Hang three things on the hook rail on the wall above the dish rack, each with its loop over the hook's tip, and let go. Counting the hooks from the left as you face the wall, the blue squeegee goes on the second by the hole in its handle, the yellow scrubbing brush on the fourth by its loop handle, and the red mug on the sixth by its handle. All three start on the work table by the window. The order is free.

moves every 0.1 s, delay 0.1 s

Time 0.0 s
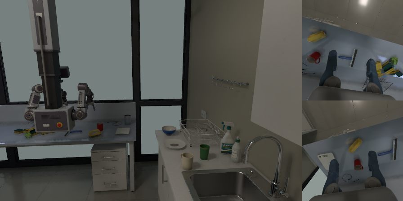C512 R329633744500600500400500492072e336558682 L259630738500600500400500492072e226563683

hold
B500502496
B500506485
B500512471
B499518457
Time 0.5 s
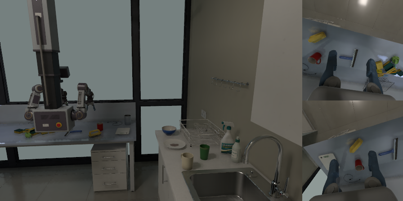C512 R330633743500600500400500495072e335558681 L260630738500600500400500495072e226563684

B499523446
B500527437
B500529431
B500530428
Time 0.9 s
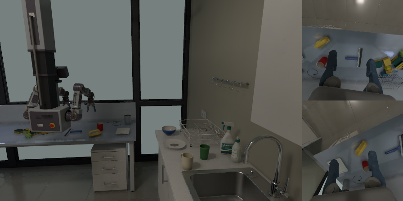C512 R335633732500600500401500512072e330558671 L265630740500600500401500512072e223563691

B500530429
B501528433
B501525440
B500521449
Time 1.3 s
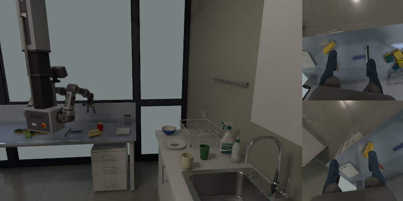C512 R339633718500600500406500533072e321558659 L272630740500600500406500533072e220563702

B499517460
B499511473
B500505488
hold
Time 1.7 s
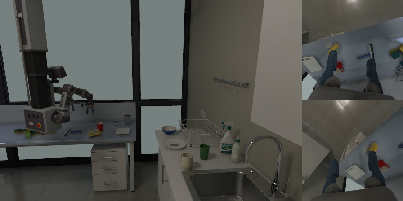C512 R339633710500600500410500543072e314558653 L275630740500600500410500543072e220563709

hold
hold
hold
R500501500 L500501500
R500507500e500507500 L500507500e500507500
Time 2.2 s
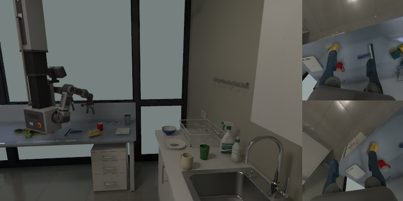C512 R339633710500600500410500543072e314558653 L276630740500600500410500543072e220563709

R500516500e500516500 L500516500e500516500
R500525500e500524500 L500525500e500524501
R500529500e501527501 L500529500e500527501
R500529500e500527500 L500529500e500527501
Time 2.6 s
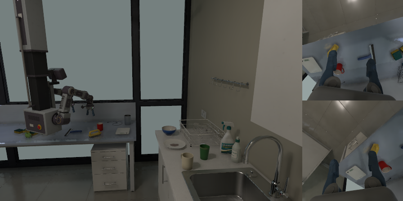C512 R339638710500600500410500543072e314562653 L276636740500600500410500543072e220567709

R500523500e499526499 L500523500e500525499
hold
R500505500
hold
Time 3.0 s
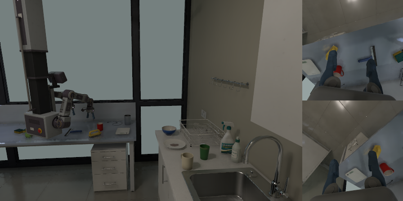C512 R339645710500600500410500543072e314571653 L275643740500600500410500543072e220575709

L500501500
hold
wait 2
R496505507501501498500 L495506510500503499500
R491510516503503497500 L489513522501507497500
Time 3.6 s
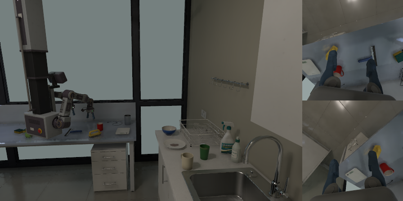C512 R339645710500600500410500543072e314571653 L275643740500600500410500543072e220575709

R485518528506505494500 L480523538501511494500
R481523537508507492500 L474531548502515492500
R478527542510508491500 L471536555503518491500
R477529544511508490500 L469539558504520491500
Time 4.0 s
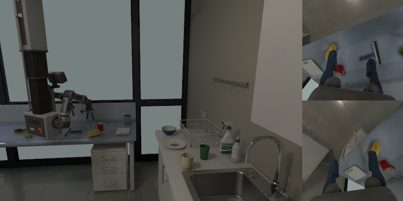C512 R336650718506600505412503548072e312572658 L270650750506600500415505553072e216577715

R477531544512508490500 L469541558505521490500
R477532544513508490500 L469543557505522490500
R477534543514509490500e483521535 L470545556507522489500
R477534543515509489500e488525536 L470546555508523489500
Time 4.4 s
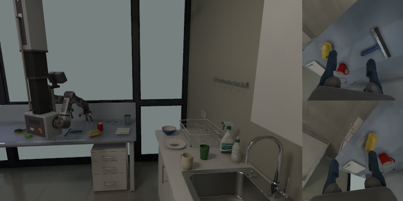C512 R328661733519597515418507557072e307577670 L261663770517599501431511572072e211583726

R478536541515509489500e494529537 L471549554509524488500
R479537539517509489500e496534539 L472551553510525488500
R480539538518510489500e495541540 L474554550512525488500
R481540535519510489500e493547539 L475554547514525487500
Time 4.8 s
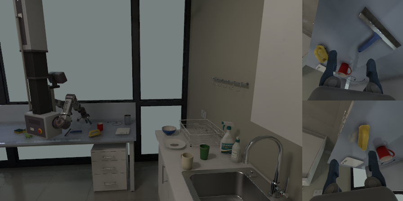C512 R321673747533590528426507566072e305586682 L251679788531595503455512589072e206596738

R485536528517508490500e492546533 L479549538513523489500
R488528521514506492500e492539525 L483539528511518491500
R493517512509504494500e494525515 L490525517508511494500
R497509506505502497500e496513507
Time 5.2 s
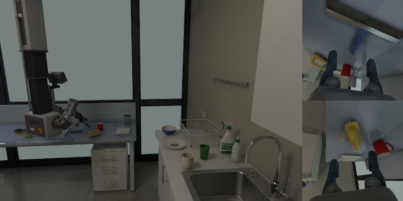C512 R316685757546580540433501574072e302601694 L244695801543590505482504598072e202614747

R499503502e499504502
hold
hold
hold
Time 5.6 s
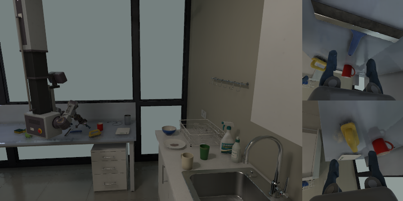C512 R315687759548577542435500576072e301604696 L243699804546588506486500599072e201617748

hold
R504509504500500500484e505510505 L504510502500501500484
R508518509e510520509 L509520503
R514529515e515533513 L514533504
R518535518e518541514 L518539505
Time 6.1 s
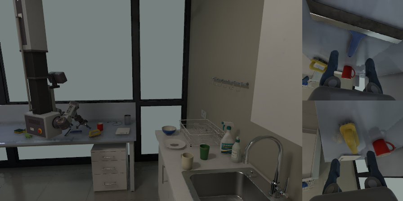C512 R317691760548577542435500576062e303607697 L245702804546588506487500599062e202620749

R519536518e516542512 L518541504
R519532516e514539509 L518537503
R514524512e511530505 L514528502
R510516508e508521503 L509518501
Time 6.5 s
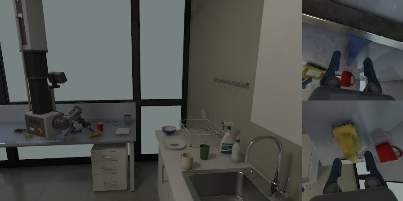C512 R323702766549577542435500576056e308620701 L251715806546588505488500599056e207633750

R505508505 L505510501
hold
hold
hold
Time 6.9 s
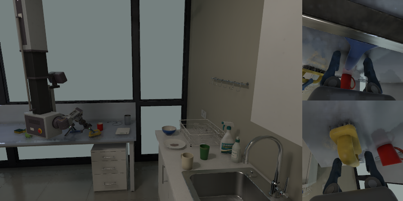C512 R325705768548577542435500576056e310626702 L253719806546588506487500599056e210639750

hold
R500500500500500500460 L500500500500500500460
R500500500500500500460 L500500500500500500460
R500500500500500500460 L500500500500500500460
hold
R500500500500500500460 L499500500500500500460
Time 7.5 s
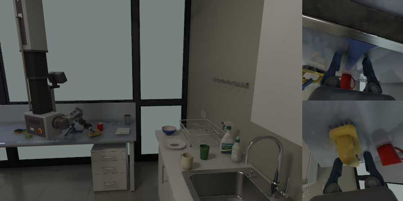C512 R325705768548577542435500576048e310626702 L253719806547588506487500599047e210639750

R500500500500500500460 L499500500500500500460
R500500500500500500465 L500500500500500500466
hold
hold
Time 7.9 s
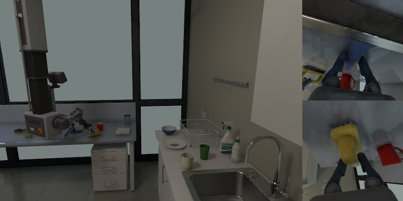C512 R325705768548577542435500576025e310626702 L252719806547588506487500599029e210639750

hold
hold
hold
R500493500 L500493500
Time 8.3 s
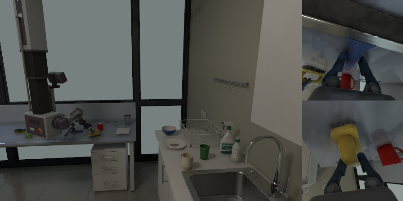C512 R325705768548577542435500576025e310626702 L253719806547588506487500599028e210639750

R500480500 L500481499
R501463500503496500500 L501463499500498500500
R500447500508488501500 L502445497499495501500
R499439500514479501500 L504433493499491501500
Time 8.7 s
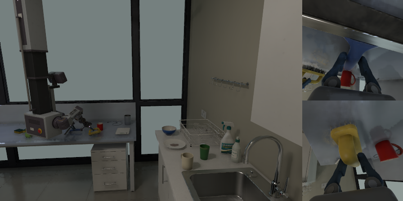C512 R325697768547576545433498574024e311621701 L253711806547588507486500599028e209633750

R497439499519472502500 L506427489499487502500
R496444497523469502500 L508426485499484502500
R495448495526467502500 L509427482499483502500
R494452493527467501500 L510428479499482502500
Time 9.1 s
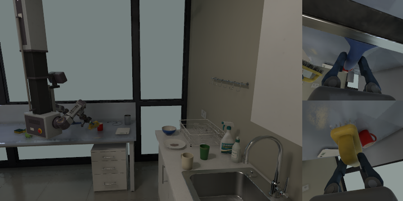C512 R324678768528564572413484547024e324603691 L255687802544589514470500596028e206611746

R494454491529468500500 L512429477499481502500
R495455490530470499500e549504462 L513429475499481501500e496454465
R496456489532471498500 L514430473499481501500
R497456488533472498500 L515431471500481500500
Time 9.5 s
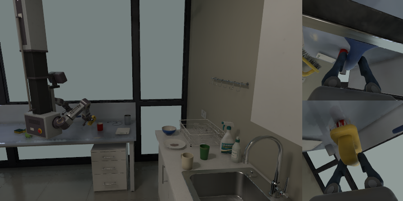C512 R322663765497537593403476506025e340597677 L258664794539589522450500587028e205592735

R498457487535473498500 L516432469500481500500
R499457486536474498500 L517433468501481500500
R499457484537476498500 L517434467501481499500
R498460484535479498500 L517440469501483499500
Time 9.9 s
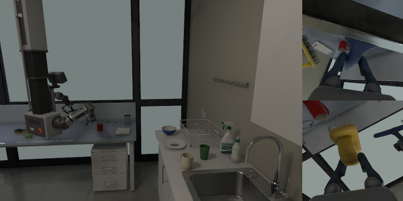C512 R320649761467502594407483468025e352606670 L263641784533589531432500574028e205580722

R499467486530483498500 L514451473501486499500
R499477490522488499500 L510466481500490499500
R500487494 L506481490
hold
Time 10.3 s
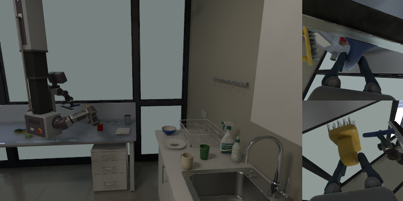C512 R320639756450475583415498448024e356615671 L268626776529588537422500562028e207574711

R500498499502499500500 L501497499
hold
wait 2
R500498501 L500498500
R500494500e501496499 L500494500e500495500
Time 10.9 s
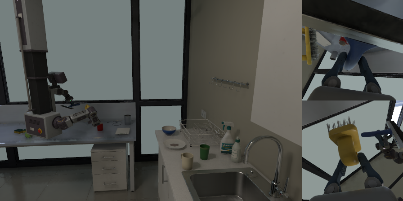C512 R320638756449472581415500447024e356616671 L268625775529588537421500562028e207573710

R500489500e501491499 L500489500e500489500
R500484500e501485499 L500484500e500484501
R500480501e500480500 L500480500e500479501
R500476501e500476500 L500476500e500476500
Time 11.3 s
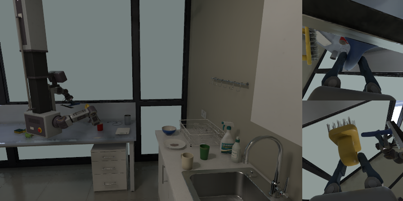C512 R320635756449472581415500447024e356614671 L268621775529588537421500562028e207571710

R500471500e500472499 L500471500e501474499
R500468500e500470498 L500468500e501473499
R500469500e500470499 L500468500e501473499
R500470500e500471499 L500470500e501473499
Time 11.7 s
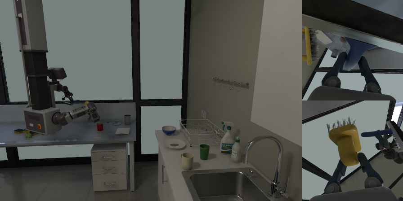C512 R320626756449472581415500447024e356605670 L268612775529588537421500562028e207562710

R500472500e500473500 L500472500e501474500
R500474500e500474500 L500474500e500474500
R500474500e500475500 L500474500e500474500
R500475500e500475501 L500475501e500474500
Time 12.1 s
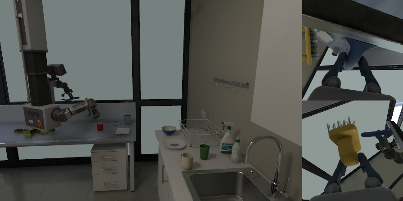C512 R320616756449472581415500447024e356595670 L268603775529588537421500562028e208553709

R500474500e500474500 L500473500e501474500
R500474500e500474500 L500474500e501474500
R500474501e500475500 L500474500e500474500
R500475501e500475500 L500475500e500474501
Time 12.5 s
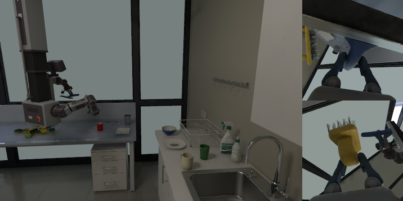C512 R320608756449472581415500447024e356586670 L268594775529588537421500562028e208545709

R500473500e500474500 L500473500e500474500
R500473500e500474500 L500473500e500474500
R500473500e500474500 L500473500e501474500
R500474500e500475500 L500474500e500474500
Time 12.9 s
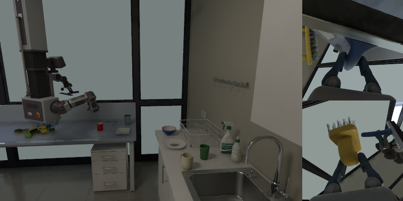C512 R320599756449472581415500447024e356578670 L268585775529588537421500562028e208536710

R500475500e500475501 L500475500e500474500
R500474500e500474500 L500474500e500474500
R500474500e500474500 L500474500e500474500
R500473500e500474500 L500473500e501474500
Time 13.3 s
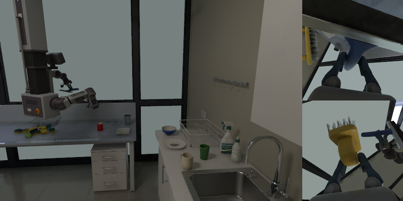C512 R320590756449472581415500447024e356569670 L268577775529588537421500562028e208527710

R500474500e500474500 L500474500e500474500
R500474500e500474500 L500474500e500474500
R500474501e500474500 L500474500e500474500
R500474501e500475500 L500474500e500474500
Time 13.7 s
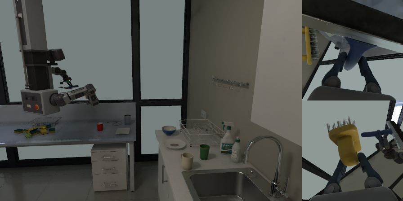C512 R320581756449472581415500447024e356560670 L268568775529588537421500562028e208518709

R500473500e500474500 L500473500e501474500
R500473500e500474500 L500473500e501474500
R500474500e500474500 L500474500e500474500
R500475500e500475500 L500474500e500474501
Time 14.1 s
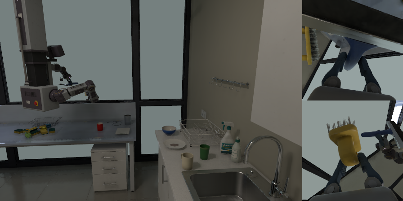C512 R320573756449472581415500447024e356551670 L268559775529588537421500562028e208510709

R500475500e500475501 L500475500e500474501
R500475500e500475501 L500475500e500474501
R500477500e500476501 L500477500e500474501
R500481500e500479502 L500480500e500475501
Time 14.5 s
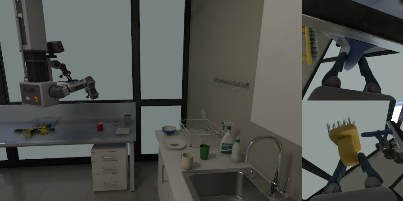C512 R320564756449472581415500447024e356543670 L268550775529588537421500562028e207501710

R500485500e500484502 L500485500e500481501
R500490500 L500490500e500488501
L500495500
hold
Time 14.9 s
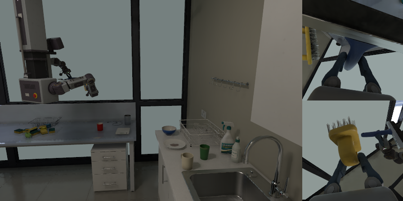C512 R320559756449472581415500447024e356537671 L268545775529588537421500562028e207494710

hold
hold
B502497499
B505491496
B508484492
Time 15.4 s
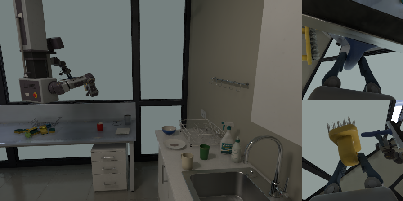C512 R320558756449472581415500447024e357536671 L269545775529588537421500562028e208494710

B511477488
B515470485
B519464482
B521458479
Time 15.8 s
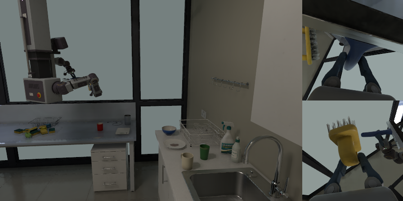C512 R334558754452472583413500450024e368536667 L283545774530588536423500564028e221493712

B523453477
B526449475
B528445472
B529441471
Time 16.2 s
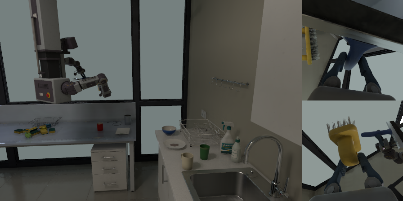C512 R364558747458472586410500456024e392536659 L315545772533588533428500570028e248493714

B529439470
B530438469
B531438469
B531438469
